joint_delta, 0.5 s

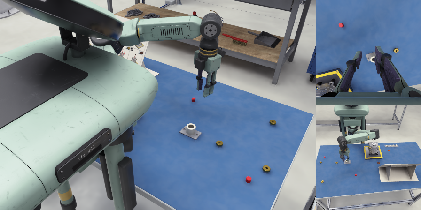R joints -49 114 72 109 61 98 -50, 636 -88 162, 0 0 -100, -28 -96 0, 34. Torso joints 617. Base. Camera -223 -487 796, 65 46 -61, 58 -82 0

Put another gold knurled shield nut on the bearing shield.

R711501613333548470481504 B500500500
